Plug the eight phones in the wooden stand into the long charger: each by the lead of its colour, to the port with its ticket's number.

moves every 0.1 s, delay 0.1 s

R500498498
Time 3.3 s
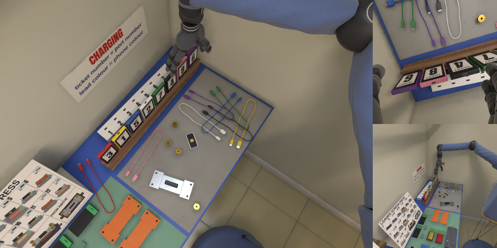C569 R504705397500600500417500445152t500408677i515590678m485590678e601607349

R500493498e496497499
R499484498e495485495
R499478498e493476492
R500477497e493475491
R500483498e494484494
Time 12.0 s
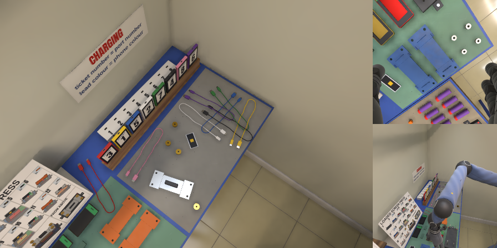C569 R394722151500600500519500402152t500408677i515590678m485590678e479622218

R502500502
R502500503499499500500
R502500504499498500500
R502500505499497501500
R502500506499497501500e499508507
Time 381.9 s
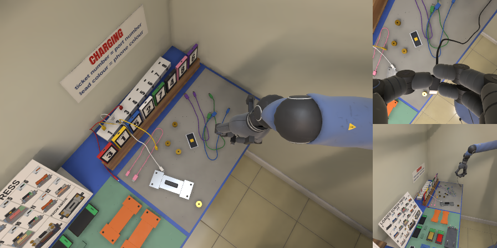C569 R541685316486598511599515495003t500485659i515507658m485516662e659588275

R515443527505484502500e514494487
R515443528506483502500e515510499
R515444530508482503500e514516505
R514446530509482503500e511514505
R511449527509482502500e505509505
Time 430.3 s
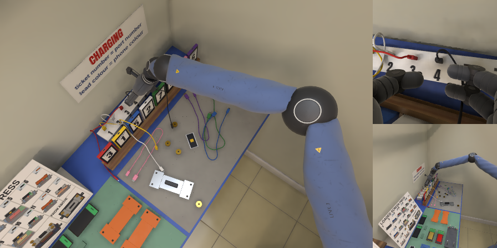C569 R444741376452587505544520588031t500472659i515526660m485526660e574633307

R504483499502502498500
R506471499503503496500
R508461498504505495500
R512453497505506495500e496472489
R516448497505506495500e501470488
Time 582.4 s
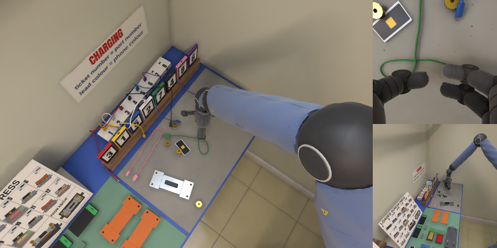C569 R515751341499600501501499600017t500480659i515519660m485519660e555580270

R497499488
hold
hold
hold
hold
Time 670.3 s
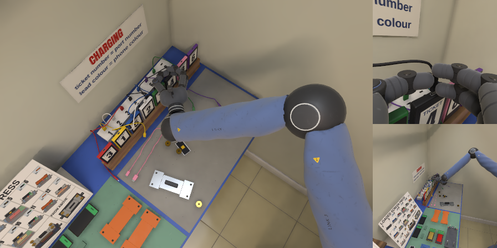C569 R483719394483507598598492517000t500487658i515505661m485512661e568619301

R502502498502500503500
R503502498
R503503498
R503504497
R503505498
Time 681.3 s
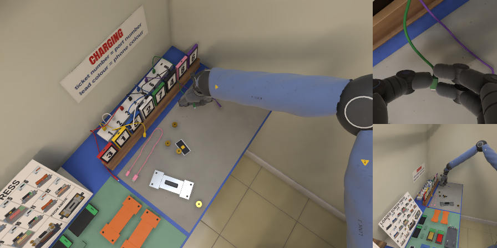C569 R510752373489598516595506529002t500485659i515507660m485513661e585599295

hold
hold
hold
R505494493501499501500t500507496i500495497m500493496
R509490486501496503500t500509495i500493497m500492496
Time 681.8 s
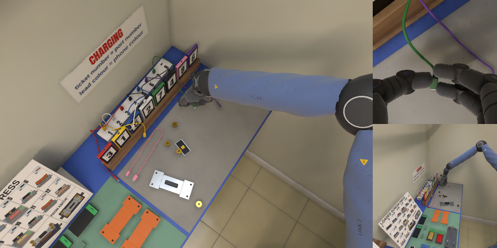C569 R510752372489598516595506530001t500486659i515506660m485513661e586598294

R515482477503493506500
R520478468505491508500
R522475464506489509500t500509495i500494496m500491495
R518474466507488509500e543479485
R508471474510486511500e543484486
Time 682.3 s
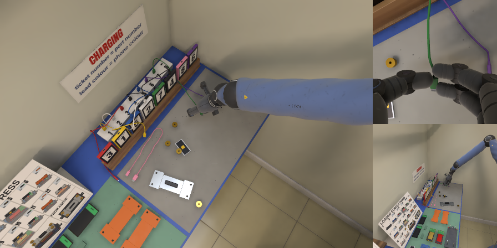C569 R518741357472593523587514547001t500486659i515505660m485513661e606583285

R496467483514485514500e540489489
R485464494517485515500
R476463501520485516500
R469465508521487517500
R464467514522489517500
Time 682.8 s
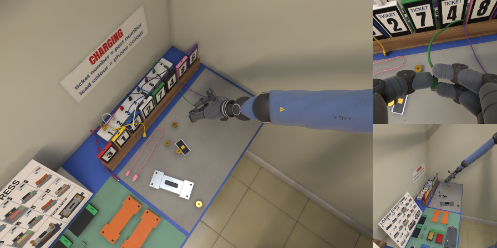C569 R508722354442571539567515573001t500486659i515505660m485513661e624580281

R459470521521491516500
R456475525519493516500
R453483527516495515500
R454493528514496512500
R459502526511497509500
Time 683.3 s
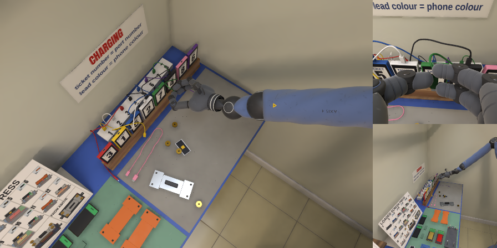C569 R484711368422540548554504584000t500486659i515505660m485513661e622596293

R466508522508499507500
R475510516505500506500
R483510511503500505500
R490507507502500503500
R494504505
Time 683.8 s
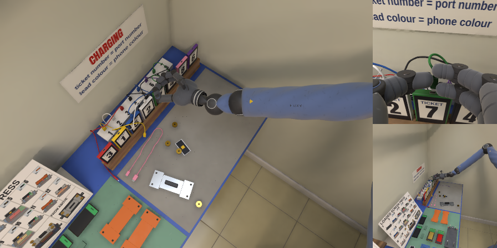C569 R472716377419529550553502585001t500486659i515505660m485513661e614610302

R497501502
hold
hold
R500497499
R499497500
R499496501
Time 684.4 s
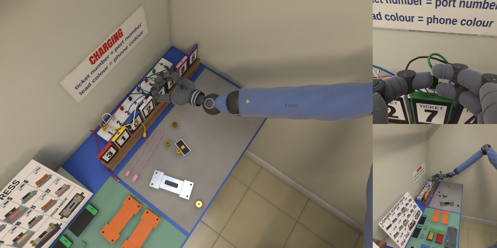C569 R471716378419529550553502585000t500486659i515505660m485513661e613611302

R499496500
Re499509504
hold
hold
hold
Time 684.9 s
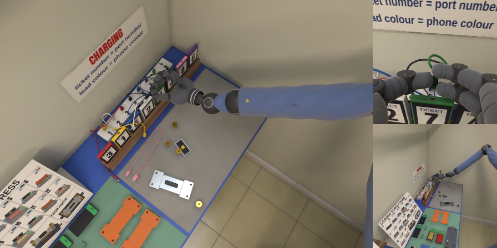C569 R470716378419529550553502585000t500486659i515505660m485513661e614612303

R504503496500499500500
R507507494
R505506495
R502503498
R500502499
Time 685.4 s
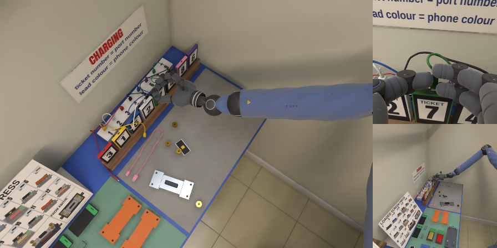C569 R472718377418529550552502585000t500486659i515505660m485513661e614613303

R499502500
R500502499502500503500
R501503498504500506500
R502504498506500508500
R503504498507500509500
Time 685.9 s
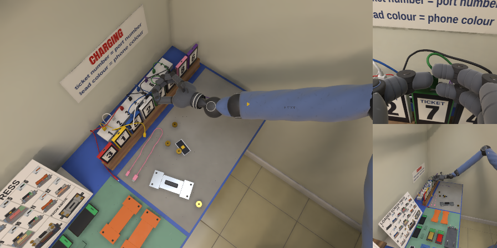C569 R472719377417522551552501585000t500486659i515505659m485513661e613617305

R502505498505500507500
R501506498
R500507498501500502500
R500507498
hold
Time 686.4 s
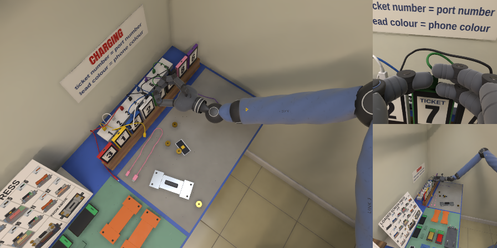C569 R472720376415512552552501585001t500486659i515505659m485513661e611623307

hold
R501504499
R503502499t500505496i500500498m500496497
R503501499t500496499i500511500m500505498
Rt500490500i500517501m500511500
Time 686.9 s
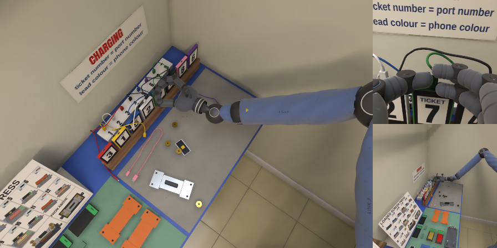C569 R473720376415512552552501585001t500485659i515506659m485512660e611622307

R504499497t500489501i500518502m500512501
R508498495t500492500m500512502
R513495492500500499500t500497499i500505500m500510501
R516492488499500498500i500501500m500504501
R520487485497501496500i500499500m500499500
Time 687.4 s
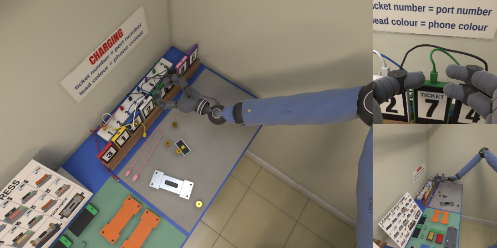C569 R477720374415513552552500585028t500475658i515524660m485526660e614618305

R521485483495502493500
R518485486495502493500e515472485
R512489490496502494500e510481489
R506495496m500499500
R502498499499500498500
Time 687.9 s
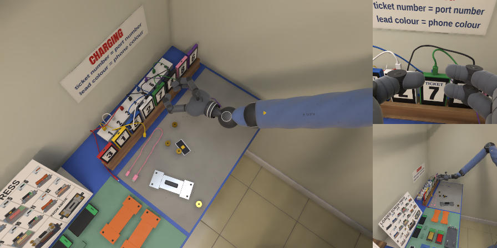C569 R485714367419525553555501583027t500474658i515524660m485525660e621604298

hold
hold
hold
hold
hold
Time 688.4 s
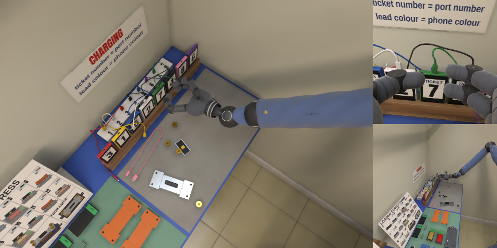C569 R485715367419526553555501583027t500474658i515524660m485524660e621604298

R500498499
hold
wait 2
R504496494497500495500t500492500i500509500m500509500
R508493490493500488500t500487505i500517509m500517509
R513487485488501481500t500483515i500518516m500517516
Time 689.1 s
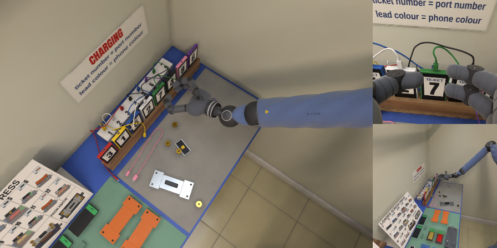C569 R487714365422534552555501583041t500468659i515531663m485532663e621597294

R516486481485501476500t500485517m500511514
R518487479484502473500m500504507
R517492480483502472500i500504504m500504504
R515503478484504472500t500497502i500503502
R514515474485505471500t500500499
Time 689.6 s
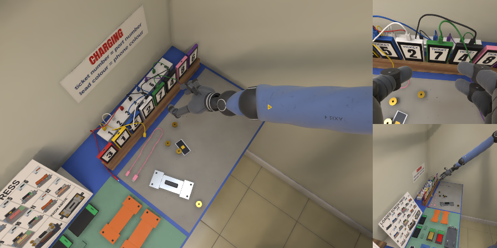C569 R496712354450578538558498581072t500452677i515546678m485546678e609571274

R513524471486506471500t500500499e451499499
R512528470487507471500e461519517
R513530471488508472500e460531526
R513532471489508473500e453537528
R509540476492506478500e450538525
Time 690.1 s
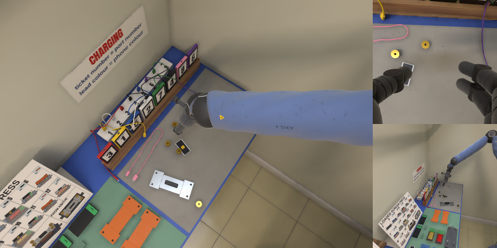C569 R504727339498598521564485575072t500452676i515547678m485547678e588578280

R505549484495503485500e451538521
R503554492497501492500e462539521
R502551496e476538522
R502538498
R502524498500500500500
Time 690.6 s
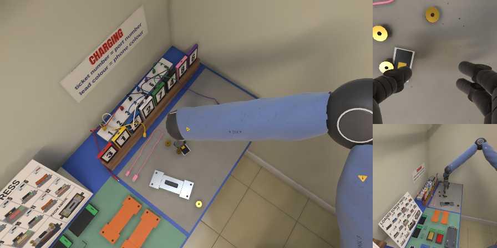C569 R506753335513598515564480574072t500452676i515547678m485547678e573594289

R501514498
R501510499500501500500
R504505501500504501500
R509503503500507501500
R515503504500510500500
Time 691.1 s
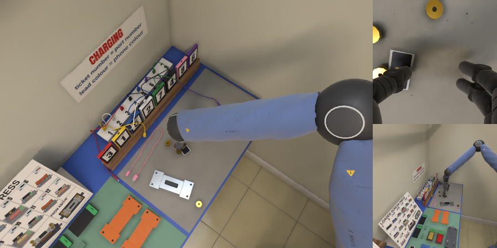C569 R507758335513598514568481570073t500451676i515547678m485547678e574598292

R519503505501513499500
R521502505501514499500t500501501
R521502505501514498500
R520502505501514498500t500502501
R517502504501513498500
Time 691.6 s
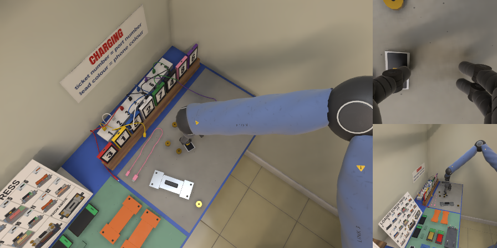C569 R516758337515598510584482551074t500450677i515547678m485547678e580598293

R513498503501508498500t500503501
R507490501501504498500
R498475497
R492461493t500500499
R490458492t500499499
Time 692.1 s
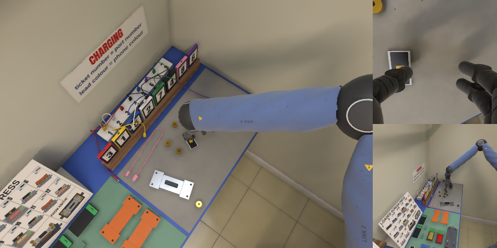C569 R517749337517598509588481544071t500453677i515547678m485547678e582593290

R491466493
R495481496
R498493499
hold
hold
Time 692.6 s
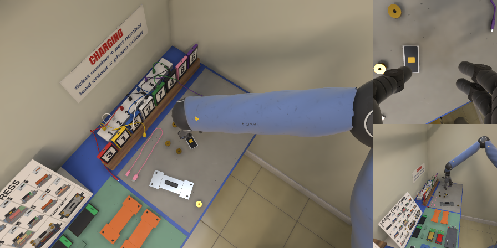C569 R514740336518598509587480544072t500452677i515547678m485547678e581589287

R495497492501503501500t500504494i500496494m500496494
R486497484501507502500t500509489i500488482m500488482
R475496474501513503500t500511484i500488484m500489483
R465495465501517505500t500511488i500490490m500490489
R458494459501520506500t500507493i500490497m500490497
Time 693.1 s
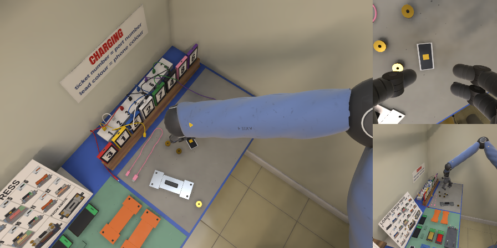C569 R503739326514599508595484528046t500465661i515533661m485533661e580591289

R457494458500521506500i500491499m500490499
R456493457500521506500t500503499m500494499
R456493457499521505500t500505500i500494500m500495500
R456493456499522505500t500506500i500495500m500495500
R456494456499522505500t500505500m500496500
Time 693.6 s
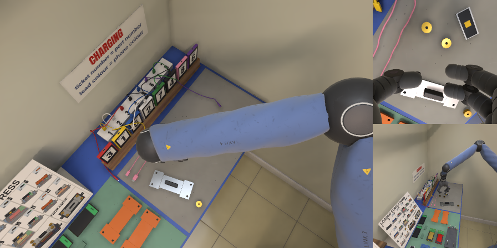C569 R479736303507600504599493488027t500472659i515522661m485522660e572600292

R457494457499521506500t500504500
R457494458498520506500t500504500
R459501466498518505500t500499500m500499500
R461511477498515503500t500501499i500498499m500498499
R467525493498509502500t500502500i500500499m500501500
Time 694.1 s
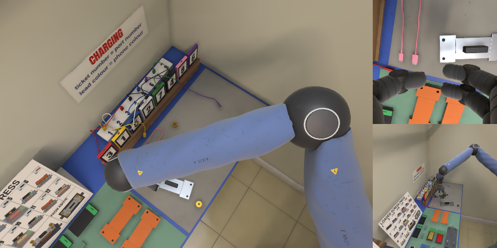C569 R455737284501600501589500454022t500476658i515520660m485520660e557608292

R473534506m500501500
R481532511500501502500i500501500
R488522510
R494510505
hold
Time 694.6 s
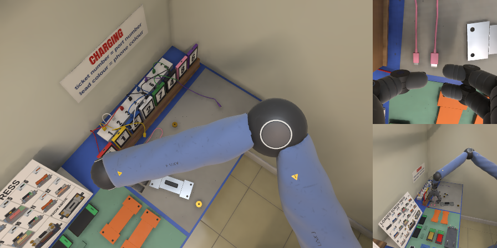C569 R445751287500600500587500451019t500478659i515520660m485520660e546616291

R501498500
hold
hold
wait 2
R502498500
hold
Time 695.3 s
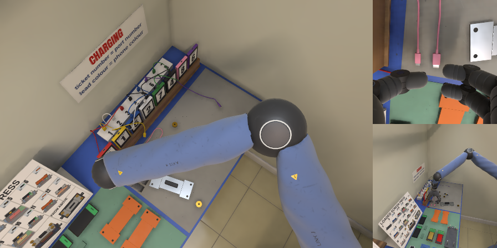C569 R445751288499600500587501451019t500478659i515520660m485520660e546616291

hold
hold
R502502501500499500500
R504506503500497500500
R506513507500496500500
R507518509500495500500
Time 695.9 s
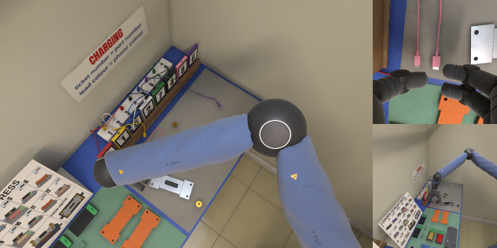C569 R446753289499600500589501454019t500478659i515520660m485520660e546617292

R507519508500495500500
R506518506500496501500
R505515504500497501500
R503512502
R501507500
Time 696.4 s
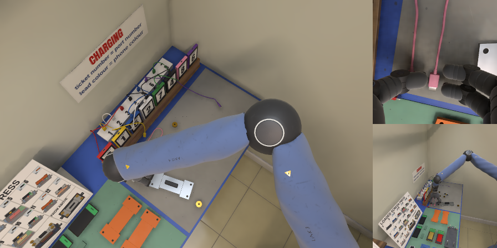C569 R448764293499600500592501460019t500478659i515520660m485520660e546622294

R501504499
R502503499t500499501
hold
Rt500498502
hold
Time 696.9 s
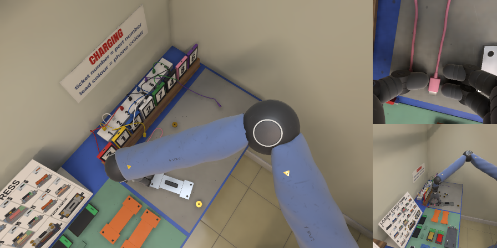C569 R448765293498600500592502460018t500480657i515520660m485520660e546623294

hold
Rt500497503
hold
Rt500496503
hold
Rt500496503
Rt500503502i500496501m500495501
R502500500t500504501m500495500
Ri500495500m500495500
R502500499t500503501i500495500m500495500
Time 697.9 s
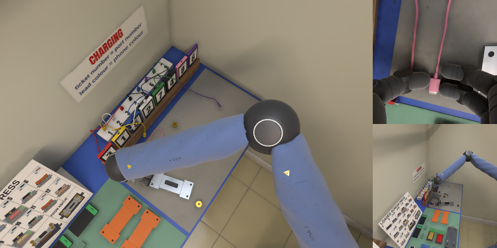C569 R448765293498600500592502461011t500483658i515516660m485516660e546623294

Rt500503501i500495500m500495500
Rt500498500i500495500m500500499
Ri500495500
Ri500495500
Ri500495500
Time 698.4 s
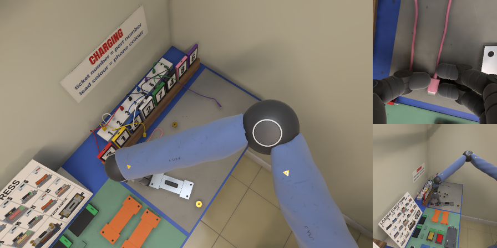C569 R448765293499600500592501460008t500482658i515509661m485515660e546623294

Ri500494500
Ri500494500
Rt500502500i500498498m500499500
Rt500504499i500498497m500497499
R502496500
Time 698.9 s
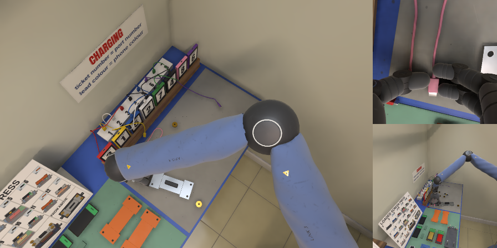C569 R448765293499600500592501460006t500482658i515506660m485515660e545623294

R502493499t500504499
R502490499
R502488499
R501485499i500497498m500497499
R500482499t500504498i500496498
